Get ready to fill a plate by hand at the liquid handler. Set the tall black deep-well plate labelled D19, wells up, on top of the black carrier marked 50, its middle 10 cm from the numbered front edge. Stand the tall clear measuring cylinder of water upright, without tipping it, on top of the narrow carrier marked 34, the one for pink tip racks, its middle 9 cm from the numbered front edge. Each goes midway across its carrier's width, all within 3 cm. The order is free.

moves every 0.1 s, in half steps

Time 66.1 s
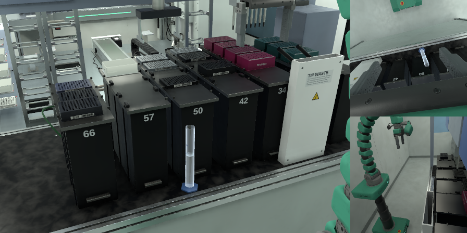C527 R549551453500600499408500461110e563492395

R500498500
R487502503501496501500
R468510512505488506500
R442520522509480510500
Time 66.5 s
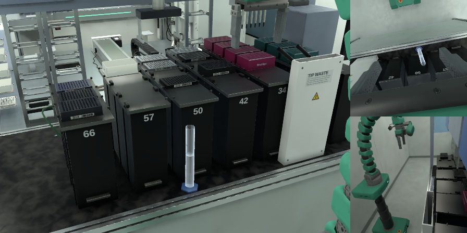C527 R544552455498600501410498456110e562492396

R423528531512474513500
R411534536513470515500
R406534538515468516500
R407532537516468518500
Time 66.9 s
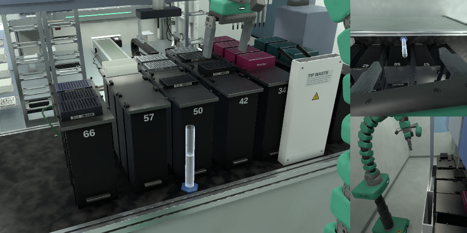C527 R526560462487599508422495437110e558495400

R406534536514468519500
R407534537514468519500
R406536538516468518500
R404534537516468518500
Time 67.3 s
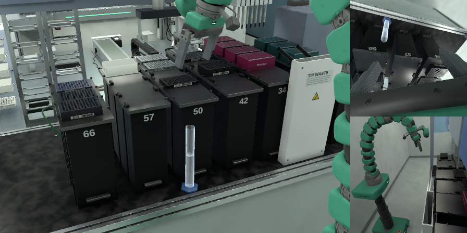C527 R506568470473595512440493420110e553500407

R406532536516468518500
R406532536514470519500
R406532536514470519500
R406532536517468519500
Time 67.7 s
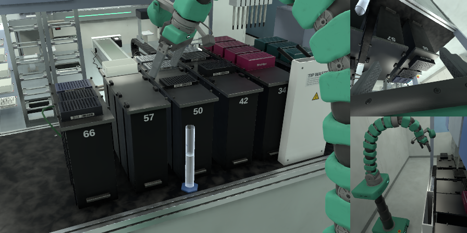C527 R486576477459590513460495408110e548506417

R407532534517468519500
R406532536514468519500
R404532534514468519500
R406534536514470519500
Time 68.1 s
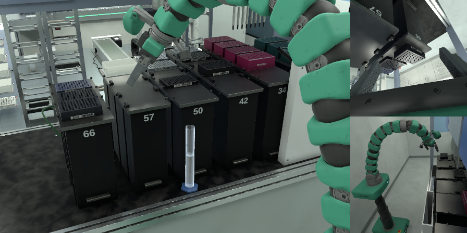C527 R466584485445583510484501401110e541515430

R407534534516470518500
R409532533516468518500
R407532531516468521500
R410534532514470519500
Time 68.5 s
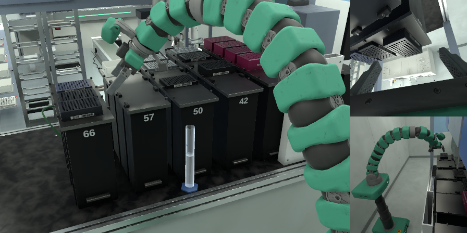C527 R447591492434575503506510401110e531528443

R410530532514472519500
R426528525513476515500
R445520519511482512500
R468506512506490510500
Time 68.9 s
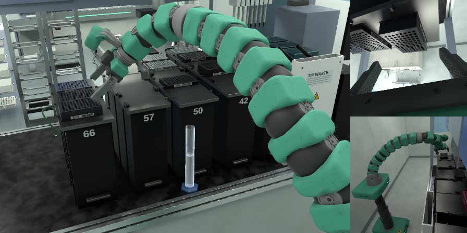C527 R433597497428569497521518404110e520542452

R487502503502496506500
hold
hold
hold
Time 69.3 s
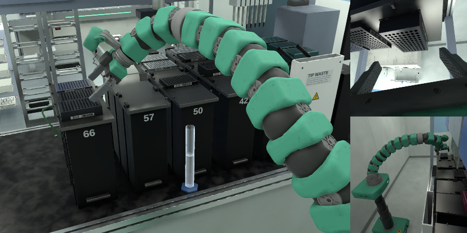C527 R432597497427568497522519404110e519544452

hold
hold
R500494497
R500492497
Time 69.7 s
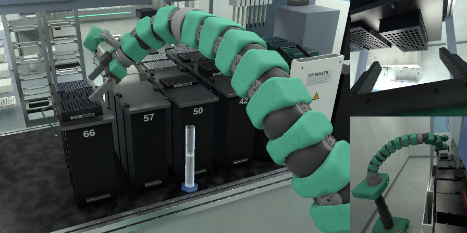C527 R432597497427568497522519404110e519544452

hold
hold
R500500500
R490516501
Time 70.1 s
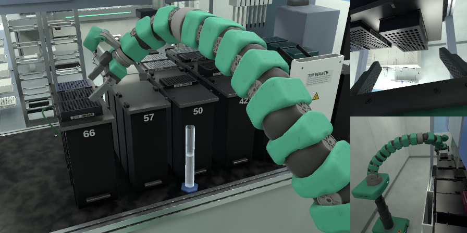C527 R432597497427568497521519404110e519544452

R479534503500498500500
R467548505
R468550507
R476546503
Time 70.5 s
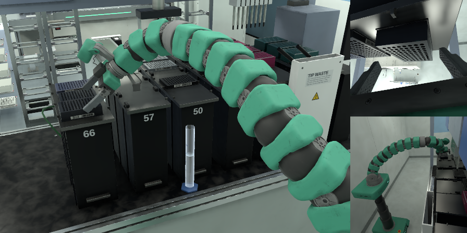C527 R426608498427568496523519404110e513552455

R486536499
R494516500
hold
hold
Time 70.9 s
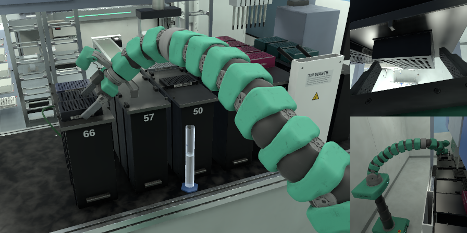C527 R424612499427568496522519404110e511555455

R501494499500500500468
hold
R501496499
hold
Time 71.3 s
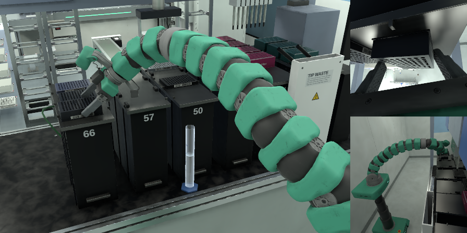C527 R424612498427568496523519404090e511555455

hold
hold
R501494499
R501482499
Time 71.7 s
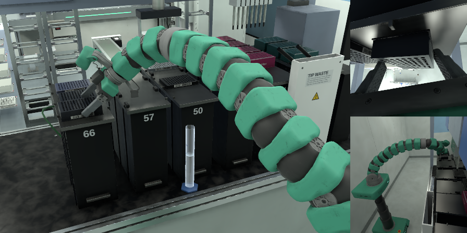C527 R425612499427568496523519404090e512555455

R502466496
R504454486
R508452476
R511458474
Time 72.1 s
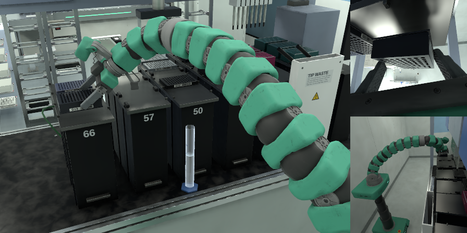C527 R426603495427568496522519404090e513550453

R511470477
hold
R503490495
hold
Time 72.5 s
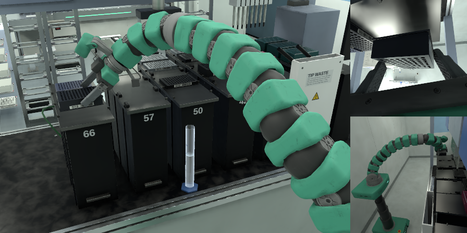C527 R427601493427568496523519404090e515546451

hold
hold
hold
R522496504
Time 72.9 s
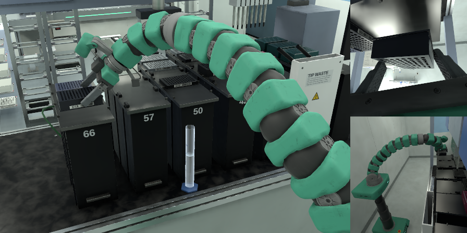C527 R427601493427568496523519404090e515546451

R548496508
R577494517
R592498522
R603498529
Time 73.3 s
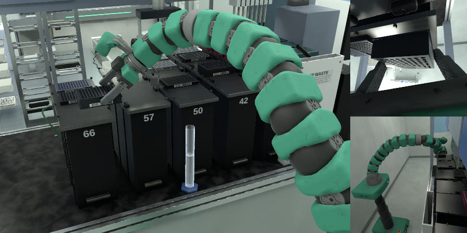C527 R443601498426568497522519404090e526542453

R607496528499500499500
R606496532
R605498537
R602498540
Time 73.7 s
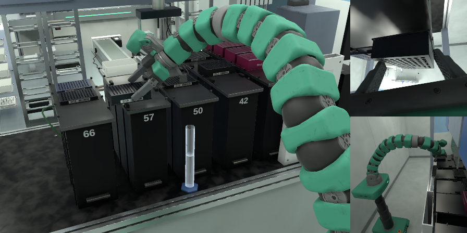C527 R465601505426568497522519404090e543540457

R604498542
R604498542
R602498543
R604498544
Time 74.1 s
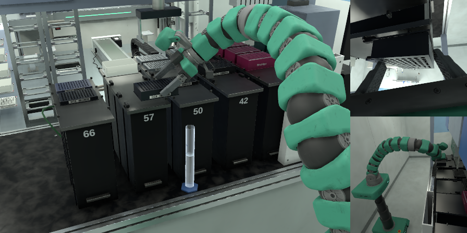C527 R486601514426568496522519404090e557541461

R604498542
R602498543
R598500544
R585506553501502499500
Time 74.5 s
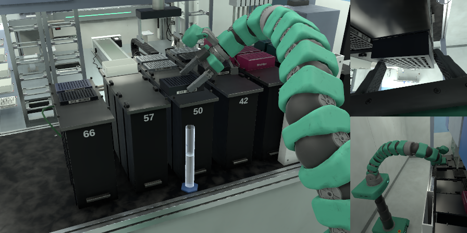C527 R507602523426568496522519404090e568545466

R566512562e514548543
R535514554e497552545
R512514543e492544539
R501508523e496524522
